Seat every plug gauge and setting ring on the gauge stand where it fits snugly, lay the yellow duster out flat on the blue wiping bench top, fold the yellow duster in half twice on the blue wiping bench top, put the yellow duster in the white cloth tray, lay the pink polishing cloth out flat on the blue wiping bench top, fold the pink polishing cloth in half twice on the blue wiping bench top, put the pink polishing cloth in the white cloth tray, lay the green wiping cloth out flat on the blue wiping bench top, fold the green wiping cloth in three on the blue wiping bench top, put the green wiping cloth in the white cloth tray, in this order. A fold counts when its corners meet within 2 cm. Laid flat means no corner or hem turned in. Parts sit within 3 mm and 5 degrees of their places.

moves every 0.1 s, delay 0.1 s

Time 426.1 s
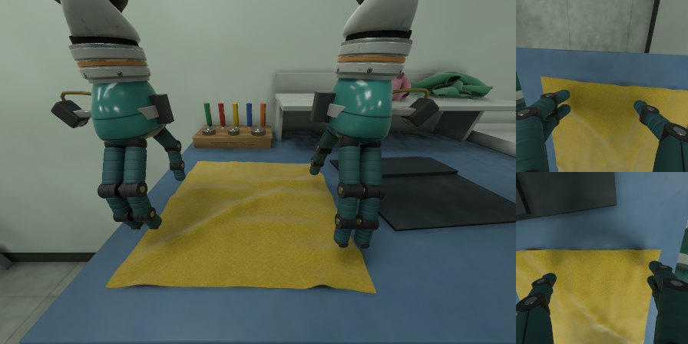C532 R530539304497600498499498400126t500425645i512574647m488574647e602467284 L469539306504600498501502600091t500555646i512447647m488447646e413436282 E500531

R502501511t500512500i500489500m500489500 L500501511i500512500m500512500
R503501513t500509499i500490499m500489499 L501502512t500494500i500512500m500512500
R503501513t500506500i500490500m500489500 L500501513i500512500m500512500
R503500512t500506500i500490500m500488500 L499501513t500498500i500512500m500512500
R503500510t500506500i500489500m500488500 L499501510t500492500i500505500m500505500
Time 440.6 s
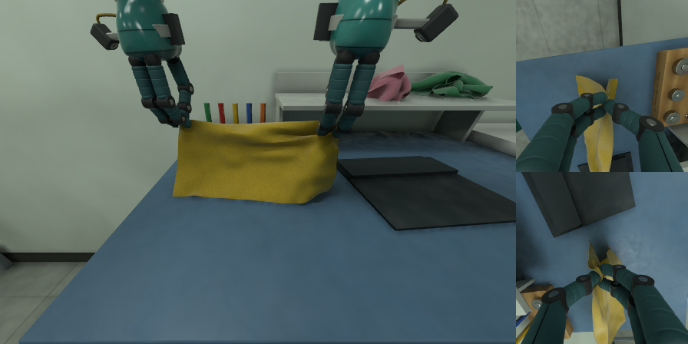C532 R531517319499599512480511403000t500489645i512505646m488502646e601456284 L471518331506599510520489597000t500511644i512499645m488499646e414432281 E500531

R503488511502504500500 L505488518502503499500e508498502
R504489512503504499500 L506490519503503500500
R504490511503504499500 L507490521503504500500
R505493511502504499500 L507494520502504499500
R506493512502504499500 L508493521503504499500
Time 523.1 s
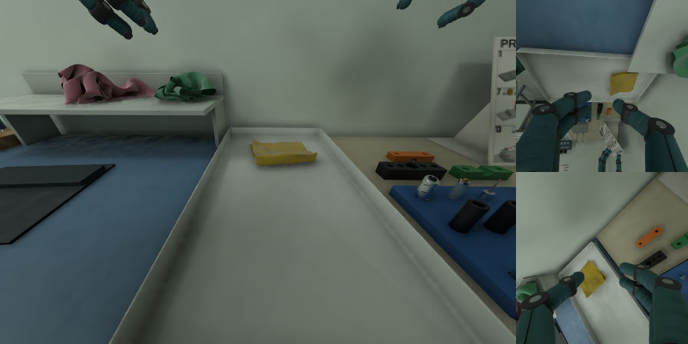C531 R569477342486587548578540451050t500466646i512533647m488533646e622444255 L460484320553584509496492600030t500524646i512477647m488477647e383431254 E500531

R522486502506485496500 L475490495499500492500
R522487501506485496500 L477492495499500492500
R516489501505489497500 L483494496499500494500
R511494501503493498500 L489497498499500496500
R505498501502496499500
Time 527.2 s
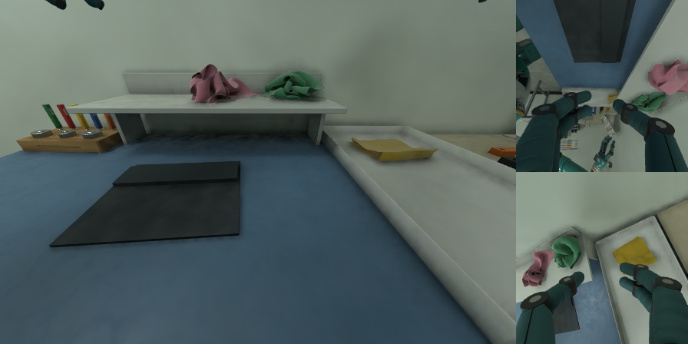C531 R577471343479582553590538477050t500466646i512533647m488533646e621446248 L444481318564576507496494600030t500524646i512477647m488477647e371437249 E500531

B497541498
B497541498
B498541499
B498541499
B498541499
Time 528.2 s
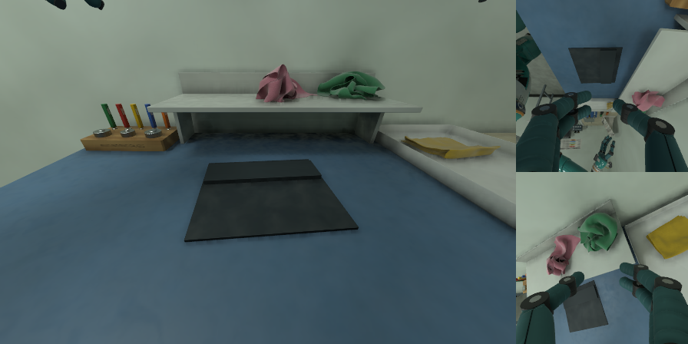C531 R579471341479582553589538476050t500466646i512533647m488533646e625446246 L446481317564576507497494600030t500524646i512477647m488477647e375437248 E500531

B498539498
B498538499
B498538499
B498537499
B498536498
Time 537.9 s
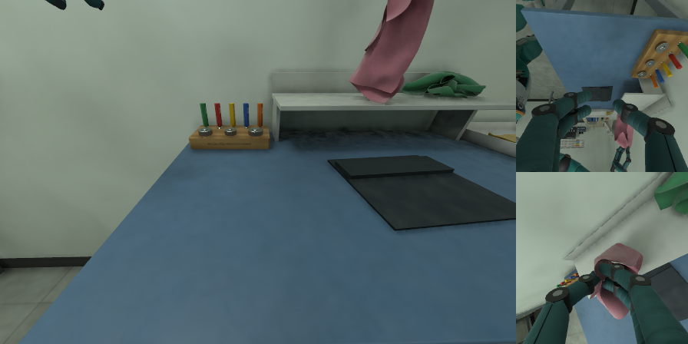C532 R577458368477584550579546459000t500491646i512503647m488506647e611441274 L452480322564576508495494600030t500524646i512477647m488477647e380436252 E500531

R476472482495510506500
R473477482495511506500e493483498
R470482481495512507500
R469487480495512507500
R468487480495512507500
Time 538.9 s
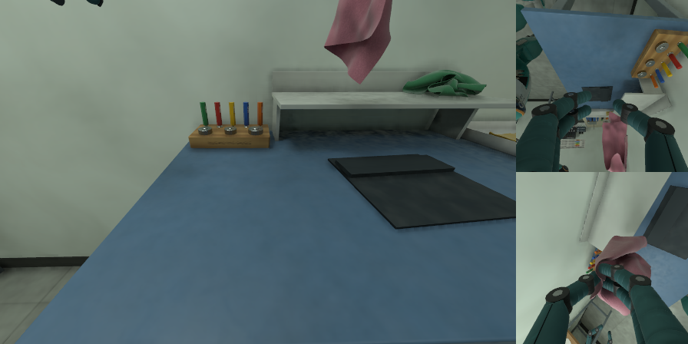C532 R542442342476586545541551424000t500492646i512503647m488506647e599429268 L449481317564576507496494600030t500524646i512477647m488477647e376437247 E500531

R463493482495512507500
R464493482495512508500
R465493481495512508500
R468495482495511507500
R471496483495510506500
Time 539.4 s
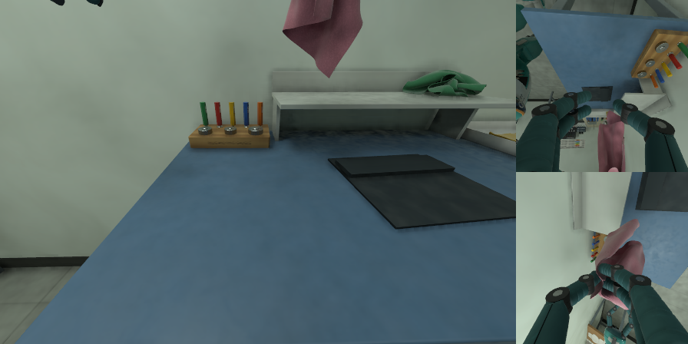C532 R523438331474587542515546413000t500492646i512503647m488506647e591424270 L449481317564576507496494600030t500524646i512477647m488477647e376437247 E500531

R479497487497508504500
R488498492498505502500
R496499497
R499499499500500501500
hold
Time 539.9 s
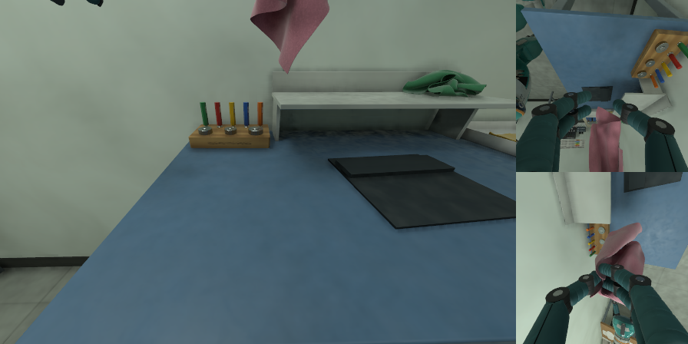C532 R513436326474588540502542409000t500492646i512503647m488506647e585421271 L449481317564576507496494600030t500524646i512477647m488477647e376437247 E500531

R500500500
hold
hold
E500486
E500459
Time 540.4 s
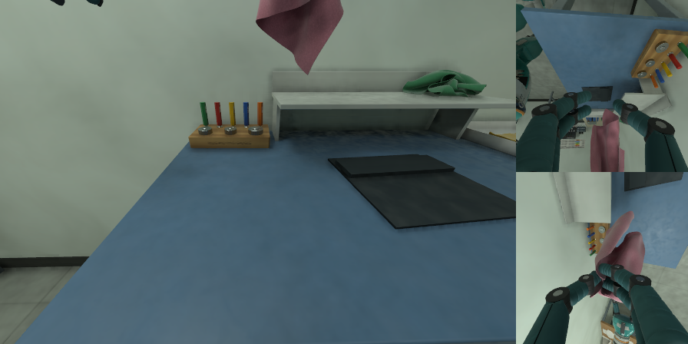C532 R513436326473587541502543410000t500492646i512503647m488506647e586421271 L449481317564576507496494600030t500524646i512477647m488477647e376437247 E500531

E500426
E500403
E500398
E500415
E500447
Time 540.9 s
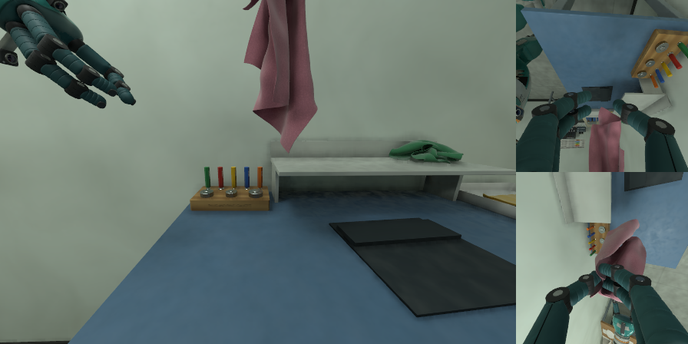C514 R513442326474587541501542409000t500492646i512503647m488506647e585427270 L448487318564576506497494600030t500524646i512477647m488477647e375443249 E500511

hold
hold
hold
hold
hold
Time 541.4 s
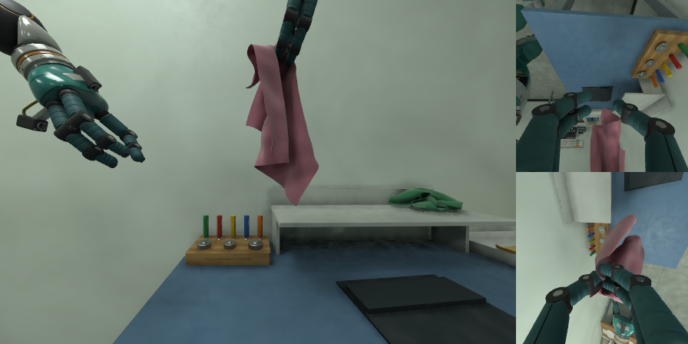C500 R514451325473587541501542409000t500492646i512503647m488506647e586436270 L449496317564576507496494600030t500524646i512477647m488477647e376452247 E500500

hold
hold
hold
hold
hold
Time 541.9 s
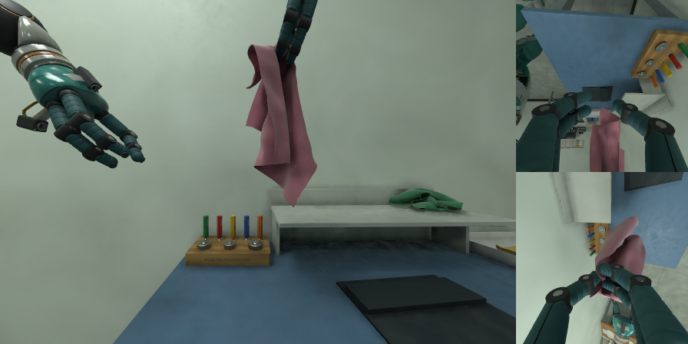C500 R514451325473587541501543409000t500492646i512503647m488506647e586436270 L449496317564576507496494600030t500524646i512477647m488477647e376452247 E500500

hold
hold
hold
hold
hold
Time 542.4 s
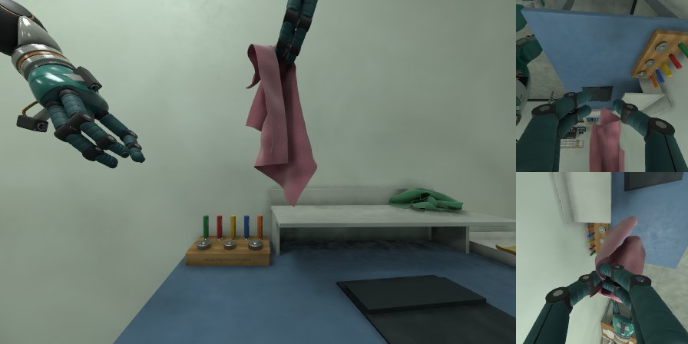C500 R514451325473587541501543409000t500492646i512503647m488506647e586436270 L449496317564576507496494600030t500524646i512477647m488477647e376452247 E500500

hold
hold
hold
hold
hold
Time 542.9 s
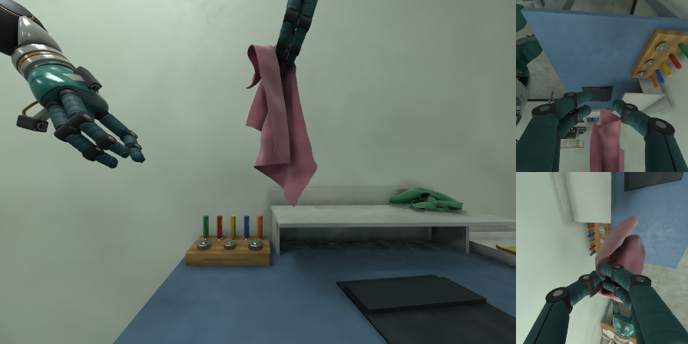C500 R514451325473587541501543409000t500492646i512503647m488506647e586436270 L449496317564576507496494600030t500524646i512477647m488477647e376452247 E500500

hold
hold
hold
hold
hold
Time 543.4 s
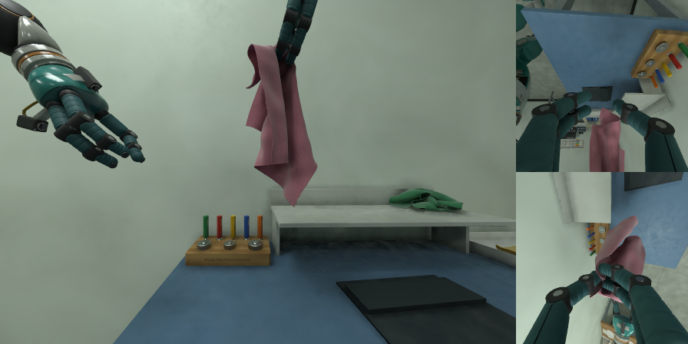C500 R514451325473587541501543409000t500492646i512503647m488506647e586436270 L449496317564576507496494600030t500524646i512477647m488477647e376452247 E500500

L503498502500500498500t500497500i500503500m500502500
L506497504500500495500t500497499i500502499
L510495507500500490500t500492498i500506499m500506499
L514494508500500487500t500497499i500502499m500502499
L516493509500500485500t500494498i500505499m500505499
L517493510501499484500t500503501i500499501m500499501
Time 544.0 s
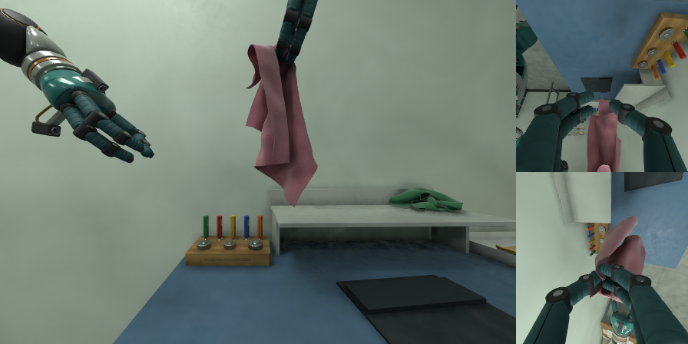C500 R514451325474587541501542409000t500492646i512503647m488506647e586436270 L455493320575565507495495600020t500518644i512481646m488481646e377455250 E500500

L517493510501499484500
L517493509500499484500
L516493510500500484500
L517493511501500483500
L518493511500499483500e504514510
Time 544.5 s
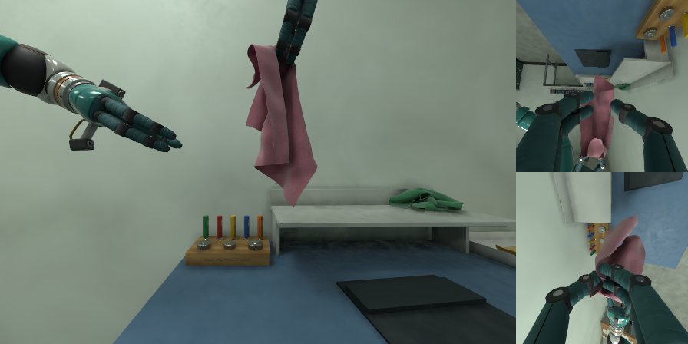C500 R514451325474587541501543410000t500492646i512503647m488506647e586436270 L463489324590543508493496600023t500521645i512481647m488481647e377460253 E500500

L518493510500499484500
L517492510501499484500
L517496511500500484500
L517493511500500484500
L517492509500499484500
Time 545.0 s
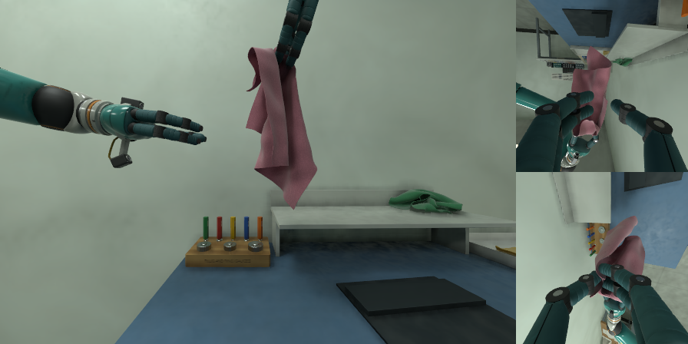C500 R511449326473587540503542409000t500492646i512503647m488506647e585434272 L471483331599512510490499599023t500521645i512481647m488480647e379470260 E500500

L517492508501499484500
L516493508501499485500
L513495507500499489500
L508497505500500493500
L504498502500500496500
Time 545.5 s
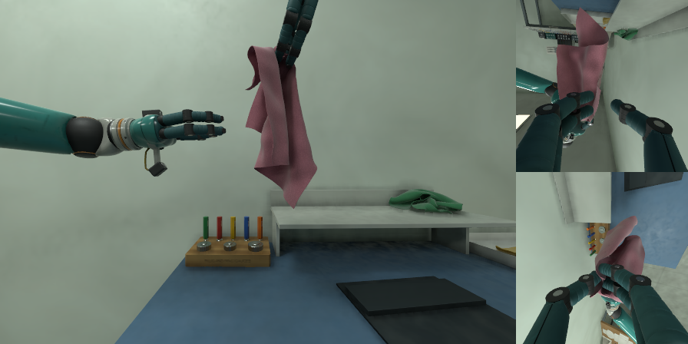C500 R511449326473587540503542410000t500492646i512503647m488506647e585434272 L479478336599487511489501599023t500521645i512481647m488480647e383481265 E500500

hold
L500499500
hold
hold
hold
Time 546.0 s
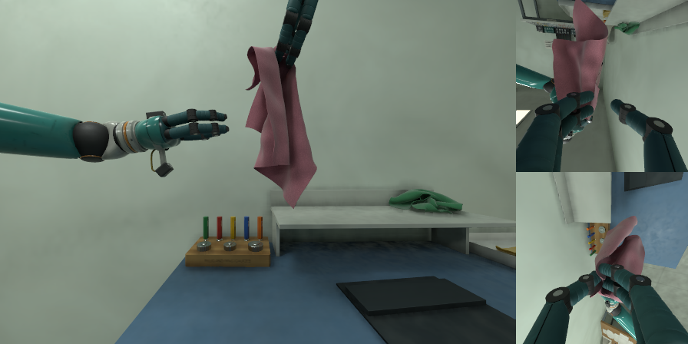C500 R511449326473587540503543410000t500492646i512503647m488506647e585434272 L480478336598485511489501599023t500521645i512481647m488480647e384481265 E500500

hold
hold
L504499501500502500500
L509498502500505500500
L514498502501508499500
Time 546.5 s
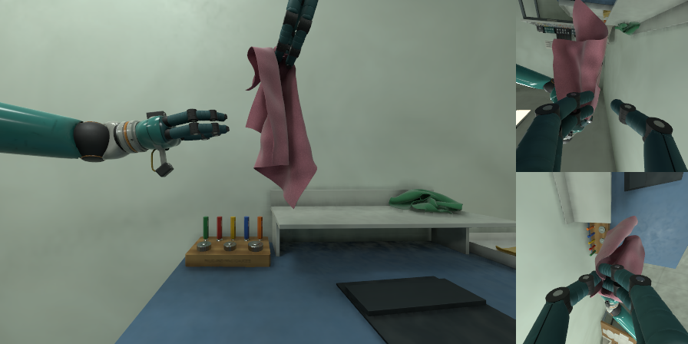C500 R511449326473587540503543410000t500492646i512503647m488506647e585434272 L481478336598485509491501600023t500521645i512481647m488480647e386481267 E500500

L517498502501509499500
L518498502501508499500
L518497501500506499500
R500500500 L517497499500503499500
L516496497e508496505
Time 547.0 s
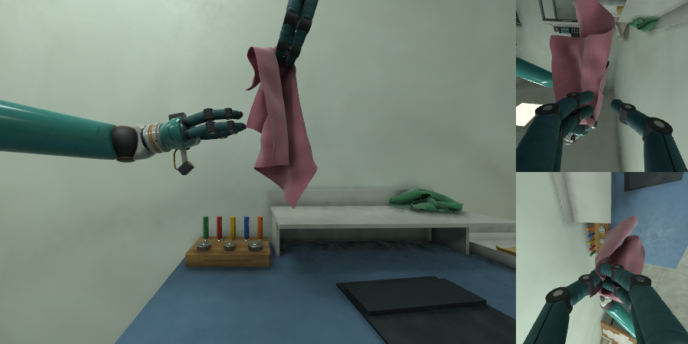C500 R511449326473587540503542410000t500492646i512503647m488506647e585434272 L490476337598483496504500600023t500521645i512481647m488480647e395483275 E500500

L514497497
L511498498
L506501499
hold
hold
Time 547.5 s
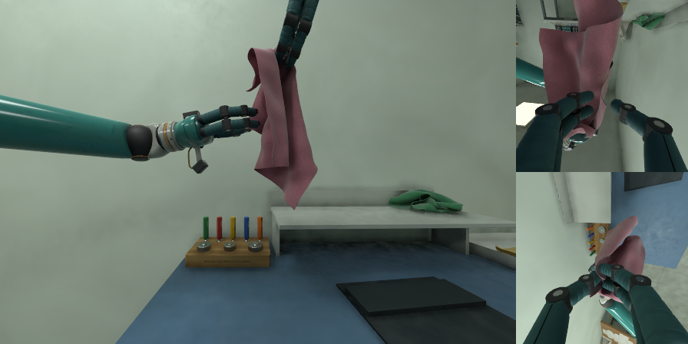C500 R511450326473587540503542409000t500492646i512503647m488506647e585434272 L495476336598483496505500600023t500521645i512481647m488480647e397482276 E500500

hold
hold
hold
hold
hold
hold
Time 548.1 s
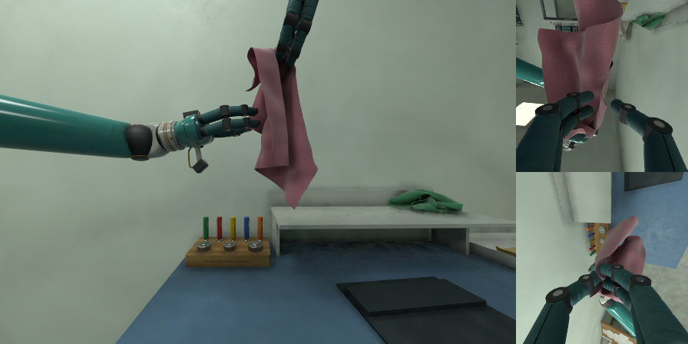C500 R511449326473587540503542410000t500492646i512503647m488506647e585434272 L495476336598483496504500600023t500521645i512481647m488480647e397482276 E500500

hold
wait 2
L501500501t500496500i500505500m500505500
L502500501
L502500501t500495500i500506500m500506500
L502500502t500496500i500506500m500506500
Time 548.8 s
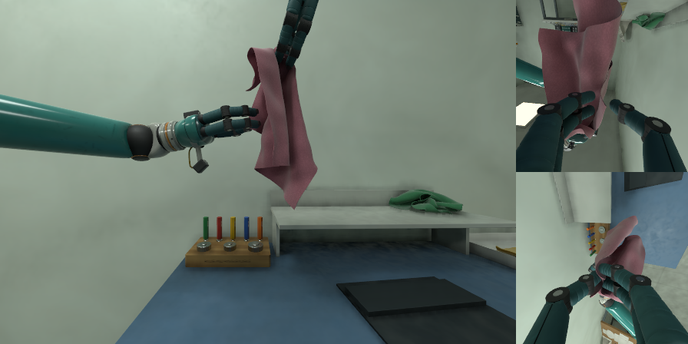C500 R511449326473587540503543410000t500492646i512503647m488506647e585434272 L496475336598483496504500600018t500519645i512484647m488483647e397482276 E500500

Lt500496500i500506500m500506500
Lt500496501i500506500m500506500
Lt500496500i500506499m500506499
Lt500495500i500506500m500506500
Lt500494500i500505500m500506500
